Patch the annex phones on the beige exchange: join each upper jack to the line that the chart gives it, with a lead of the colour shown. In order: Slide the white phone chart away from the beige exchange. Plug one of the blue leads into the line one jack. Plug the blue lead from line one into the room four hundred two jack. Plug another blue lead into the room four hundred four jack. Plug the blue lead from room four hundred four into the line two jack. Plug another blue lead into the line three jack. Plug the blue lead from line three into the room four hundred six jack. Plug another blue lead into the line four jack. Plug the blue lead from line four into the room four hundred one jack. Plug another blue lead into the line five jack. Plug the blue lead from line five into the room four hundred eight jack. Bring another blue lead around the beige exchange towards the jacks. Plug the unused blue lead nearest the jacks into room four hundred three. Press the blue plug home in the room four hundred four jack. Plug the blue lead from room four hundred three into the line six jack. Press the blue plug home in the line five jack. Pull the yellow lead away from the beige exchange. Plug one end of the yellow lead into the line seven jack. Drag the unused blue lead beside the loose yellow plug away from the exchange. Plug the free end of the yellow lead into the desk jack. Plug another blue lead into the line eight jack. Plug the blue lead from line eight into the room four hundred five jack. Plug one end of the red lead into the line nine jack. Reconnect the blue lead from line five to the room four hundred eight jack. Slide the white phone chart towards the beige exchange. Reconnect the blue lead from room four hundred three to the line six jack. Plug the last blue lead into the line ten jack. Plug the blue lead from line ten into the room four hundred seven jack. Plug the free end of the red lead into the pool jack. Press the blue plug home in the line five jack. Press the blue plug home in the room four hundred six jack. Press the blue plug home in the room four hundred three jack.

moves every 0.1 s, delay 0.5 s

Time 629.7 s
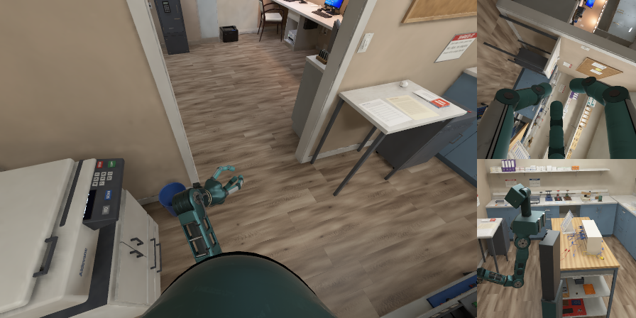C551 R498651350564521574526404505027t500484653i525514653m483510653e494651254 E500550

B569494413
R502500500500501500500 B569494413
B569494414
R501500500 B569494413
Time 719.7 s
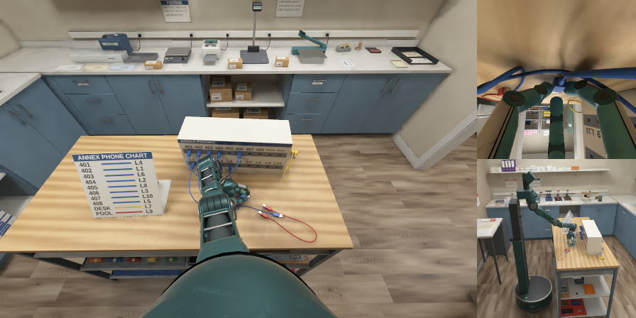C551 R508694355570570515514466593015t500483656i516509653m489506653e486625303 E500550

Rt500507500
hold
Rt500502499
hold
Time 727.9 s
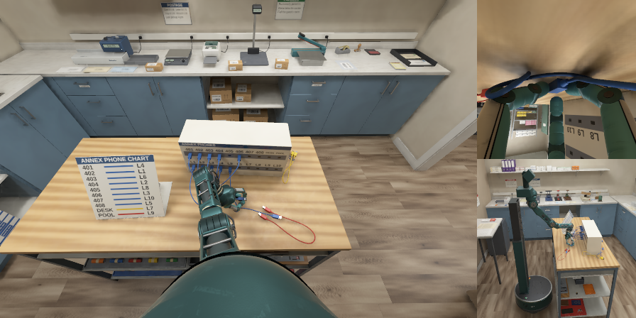C551 R505700355564569532492464593020t500480653i520511652m489506653e486634292 E500550

Rt500493499i494497499
Rt500494499i498499498
Rt500498500i503502498
Rt500502502i509505499
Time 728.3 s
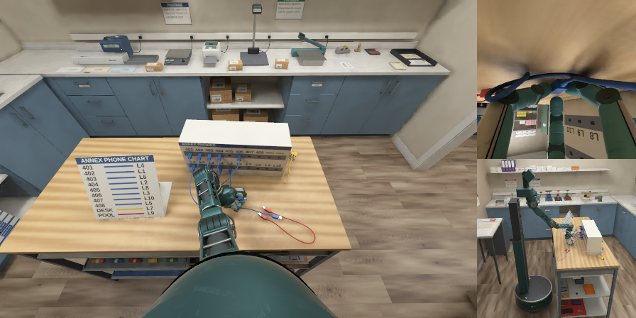C551 R505700355564569533492464593017t500482653i517510653m489506653e486634292 E500550

Rt500506503i505503500
Rt500509502
Rt500509501
Rt500506499i498499501
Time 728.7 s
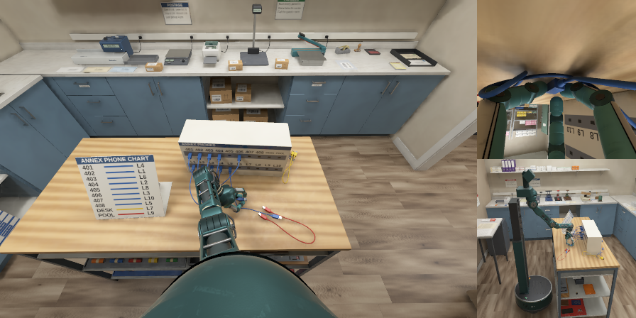C551 R505700355564569533492464593017t500477651i512507652m489506653e486634292 E500550

Rt500500498i497498501
Rt500494496i499500501
Rt500489497i502501501
Rt500489496i505503499
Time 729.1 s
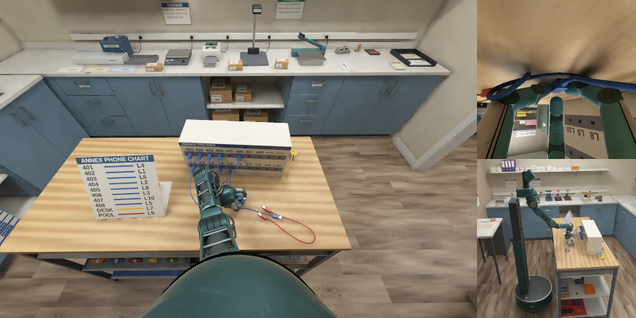C551 R505700355564569532492464593017t500484654i518511652m489506653e486634292 E500550

Rt500496500i507504498
R500500500t500503502i508505498
Rt500507504i507504499
Rt500510504i504502501
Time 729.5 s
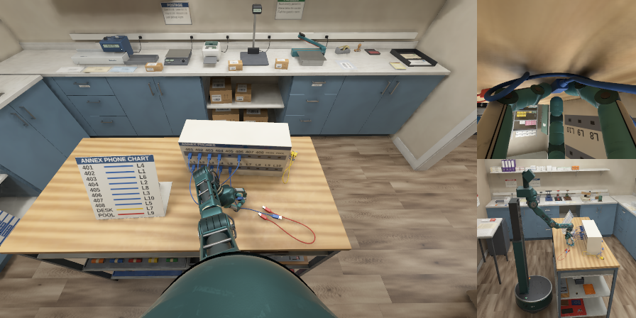C551 R505700355564569533492464593017t500482651i518510653m489506653e486634292 E500550

Rt500510503i500500503
Rt500509500i493496502
Rt500500498i491495502
Rt500489498i491495502
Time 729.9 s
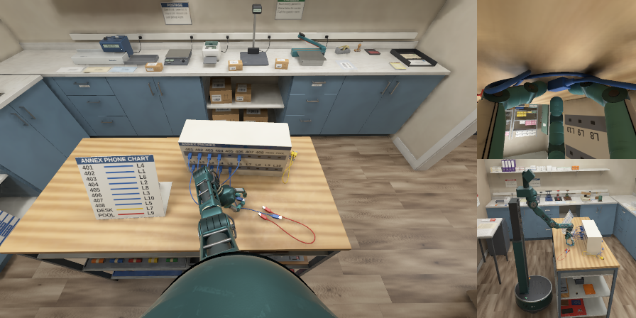C551 R505700355564569532492464593025t500477651i523513651m489506653e486634292 E500550

Rt500489497i492496500
Rt500489497i497498499
Rt500491497i503502499
Rt500495499i506503499
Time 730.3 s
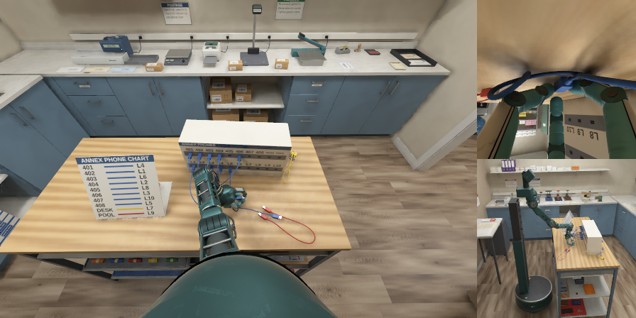C551 R505699355564569533492464593016t500488654i521512653m489506653e486634292 E500550

Rt500502502
Rt500499503i504502500
Rt500509504
Rt500510504
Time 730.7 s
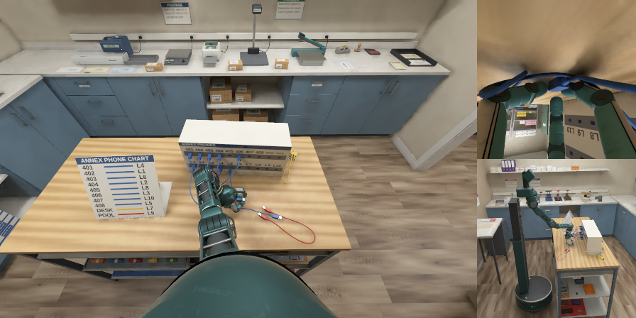C551 R505700355564569533492464593018t500476650i514508653m489506653e486634292 E500550

Rt500510503
Rt500511502
Rt500514499
Rt500517495
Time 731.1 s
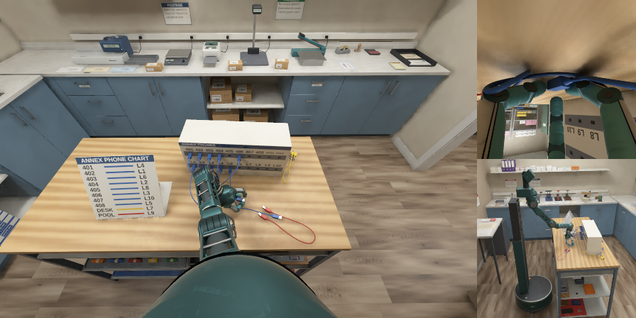C551 R505700355564569532492464593023t500475651i519511653m489506653e486634292 E500550

Rt500514491
Rt500497497i500500499
Rt500489499i498499499
Rt500489499i497498499
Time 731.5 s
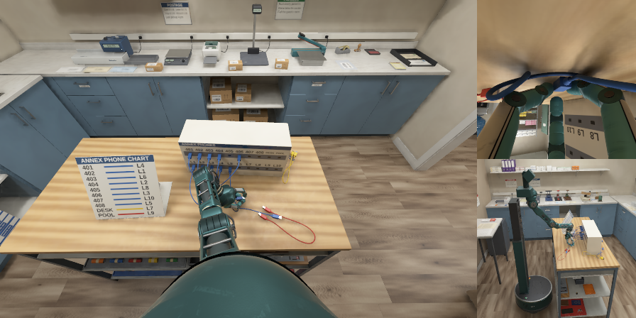C551 R505700355564569532492464593015t500488656i520512653m489506653e486634292 E500550

Rt500489499
Rt500499500i498499500
Rt500504501i501500501
Rt500506501
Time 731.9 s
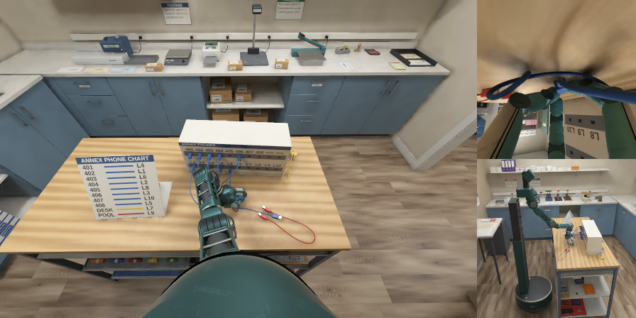C551 R505700355564569533492464593012t500494652i521512652m489506653e486634292 E500550

Rt500507501i502501501
Rt500508500i503502501
Rt500508499i503502500
Rt500506498
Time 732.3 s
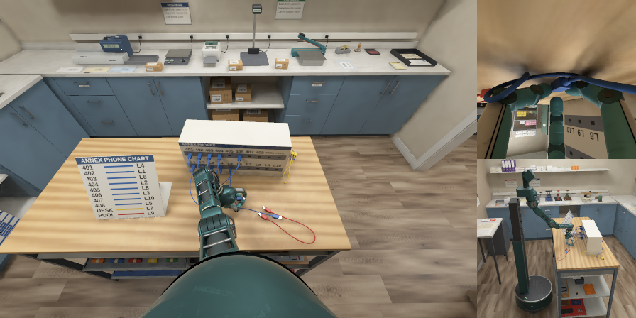C551 R505700355564569533492464593016t500484652i519511652m489506653e486634292 E500550

Rt500502498
Rt500497497i500500501
Rt500493497i499499501
Rt500490498i497498501
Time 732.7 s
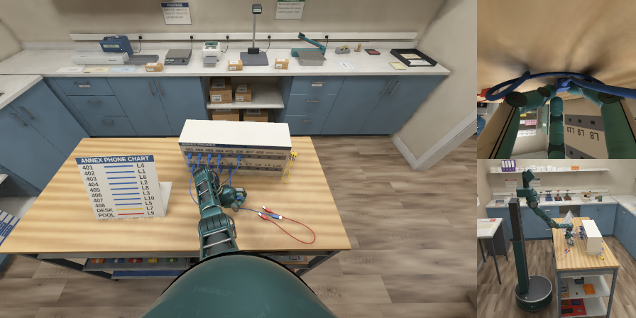C551 R505700355564569533492464593013t500492653i521512653m489506653e486634292 E500550

Rt500491500
Rt500499502i498499500
Rt500504503
Rt500506502i502501500
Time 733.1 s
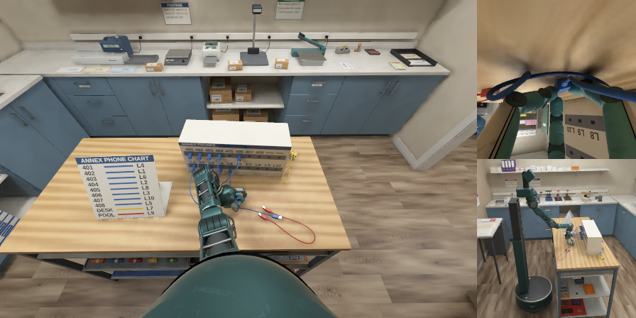C551 R505700355564569533492464593014t500492651i521512652m489506653e486634292 E500550

Rt500509501i503502499
Rt500511499i504502498
Rt500510498i504502499
Rt500506497
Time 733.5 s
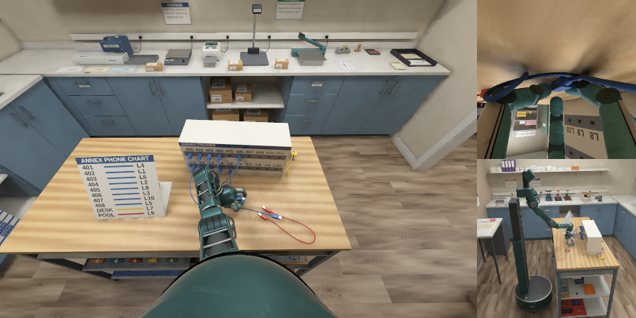C551 R505700355564570533492464593016t500484651i519511653m489506653e486634292 E500550

Rt500499497i500500501
Rt500493497i498499502
Rt500491497i495497503
Rt500487499i493496502
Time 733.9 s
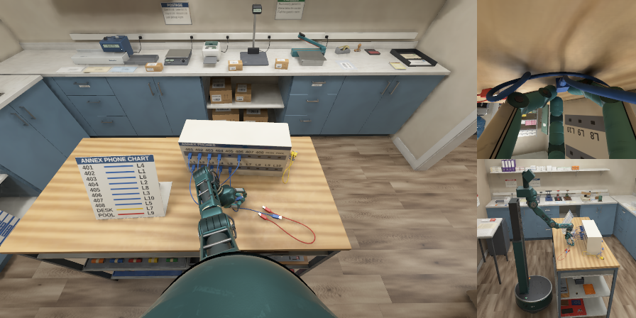C551 R505700355564569533492464593012t500494653i522513651m489506653e486634292 E500550

Rt500490503i494496501
Rt500498504i497498499
Rt500506503i502501498
Rt500510500i505503498
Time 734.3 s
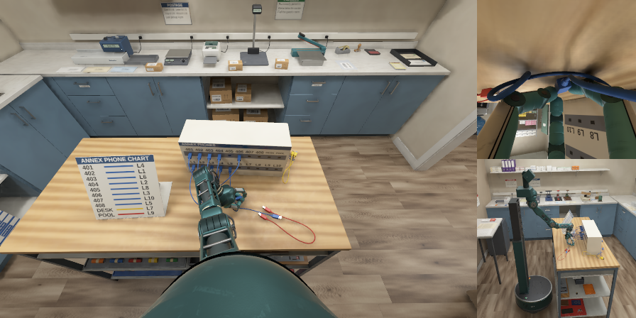C551 R505700355564569533492464593014t500491650i522513652m489506653e486634292 E500550

Rt500515498i508505498
Rt500516497i508505498
R501499500500501500500t500514497i507504499
R503499500500502500500t500505498i503502501
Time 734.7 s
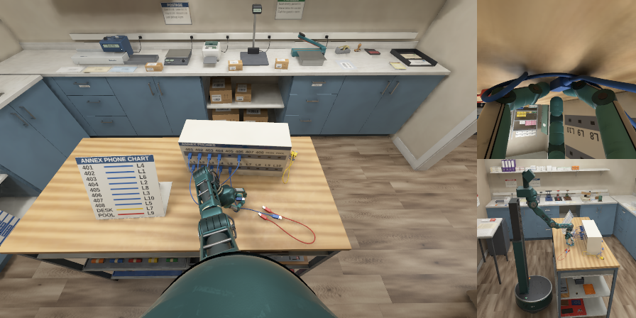C551 R505700355564570532492464593016t500482653i516509653m489506653e486634292 E500550

R506498501500503500500t500495499i498499503
R510498500500505500500t500492500i492495502
R516498500500508500500t500493501i491495502
R521498501500509500500t500493502i490494501
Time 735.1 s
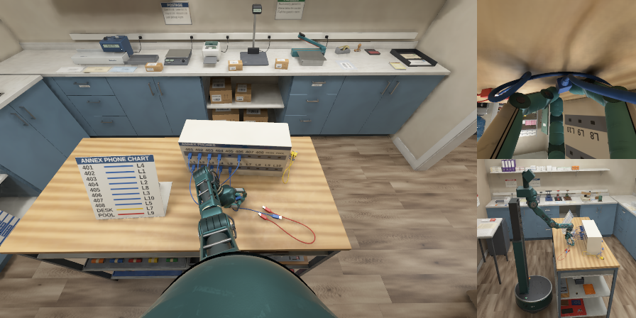C551 R505700355564569532492464593012t500497652i524514651m489506653e486634292 E500550

R524498502500510500500t500494501i491495499
R526499501500510500500t500498500i500500498
R527499502500510500500t500501500i504503499
R528500500500509500500t500503500i506503500
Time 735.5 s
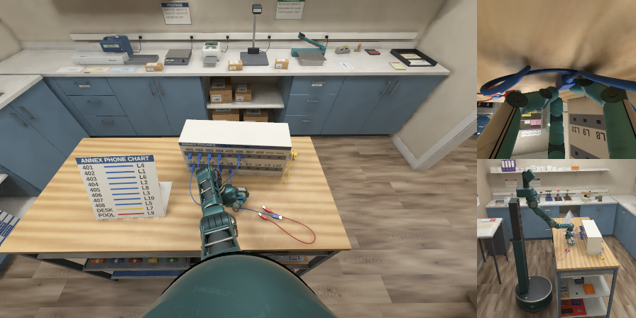C551 R508699354566569529497464593014t500493652i522513653m489506653e487634293 E500550

R526500500500508500500
R523501500500507500500i502501500
R518501500
R512501500
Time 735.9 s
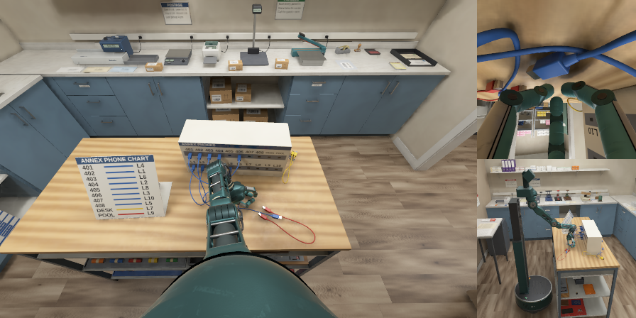C551 R518698355569569519510464593012t500487653i515509653m489506653e491630298 E500550

R506501499
R502500500
hold
R500500500
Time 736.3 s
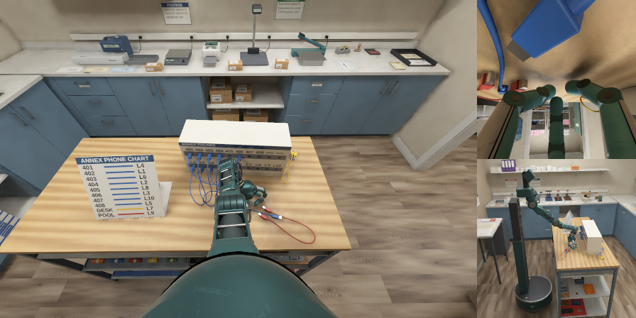C551 R529699355571569511521464591014t500490653i520511653m489506653e496625304 E500550

hold
hold
R500497500e500495501
R500491500e500489501
R500485500e500484501
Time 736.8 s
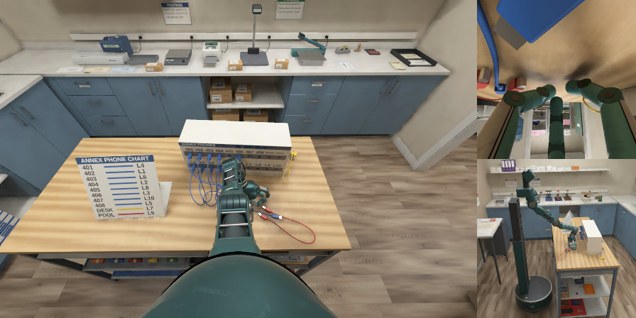C551 R531699355571569511521464591014t500490653i520512653m489506653e498625305 E500550

R500486499e500485500
R500491499
hold
hold
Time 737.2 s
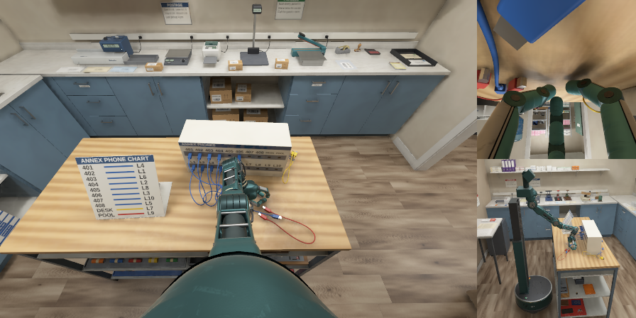C551 R531699355571569511521464591014t500490653i520512653m489506653e498625304 E500550

R500500501
hold
Rt500494500
Rt500492500
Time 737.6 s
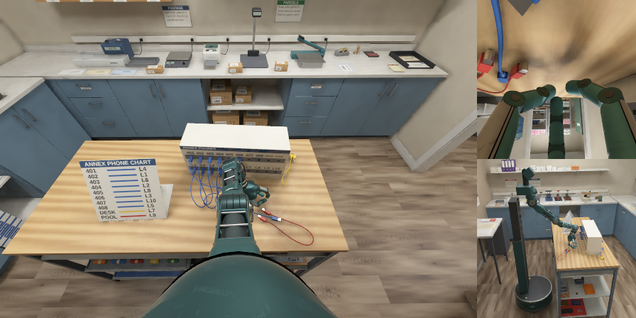C551 R531699355571569512521464591014t500490653i520512653m489506653e498625304 E500550

hold
hold
hold
hold
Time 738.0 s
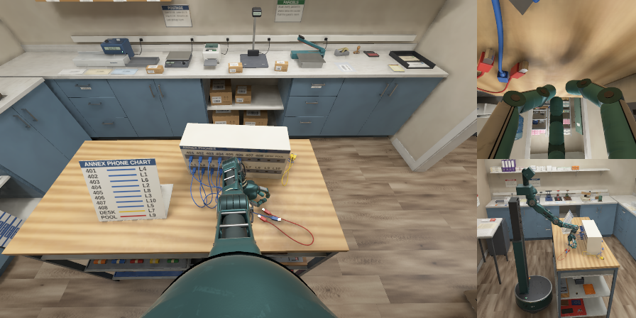C551 R531699355571569511521464591014t500490653i520512653m489506653e498625304 E500550

hold
hold
hold
hold
R497500496503501501500
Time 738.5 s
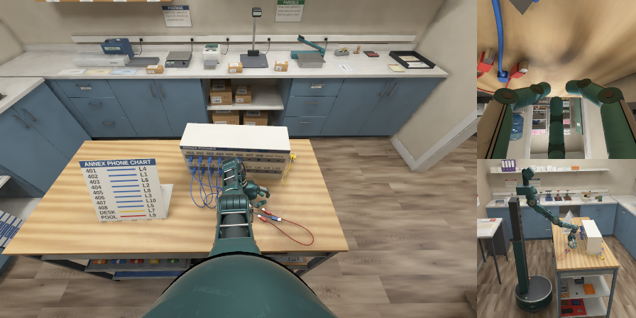C551 R531699355571569511521464591019t500482653i520512653m489506653e498625304 E500550

R493498490507500501500
R487495485512499501500
R481493485515498501500
R476493486516497501500
R472494488516496501500
R469497490515494501500
R468500492514493503500
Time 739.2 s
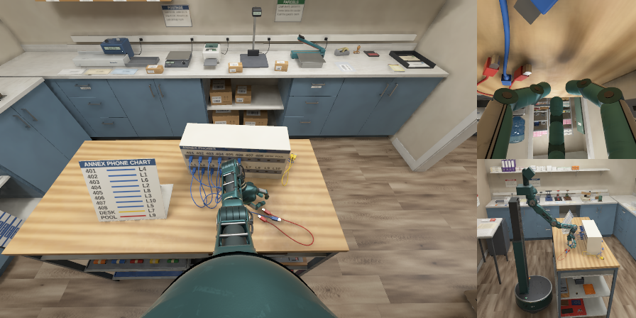C551 R529698352570569516521458588019t500482653i520512653m489506653e498631298 E500550

R468503492512491505500
R470506493510490506500
R475514498506490506500
R481520503502492505500
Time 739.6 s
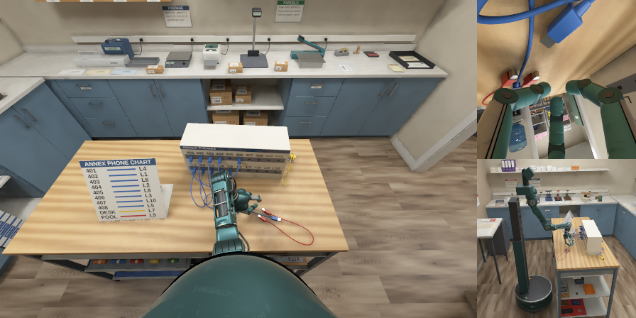C551 R519696348567566534519440578019t500482653i520512653m489506653e496644279 E500550

R491517507500495503500
R498510508500497503500
R502504506
hold
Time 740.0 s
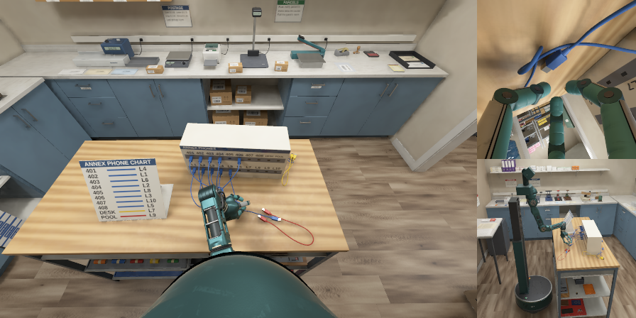C551 R506697345557563553514429569019t500482653i520512653m489506653e495649265 E500550

R501501500
hold
hold
R500500503500501499500t500499500
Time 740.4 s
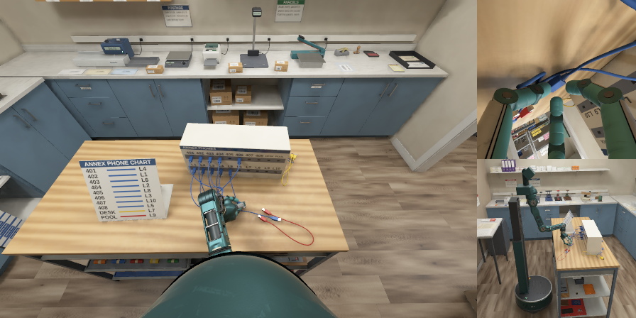C551 R502703347550565557513430570019t500483653i520512653m489506653e495649264 E500550

R500500505500503498500
R501500507
R502501507500503499500
R503501507499504499500
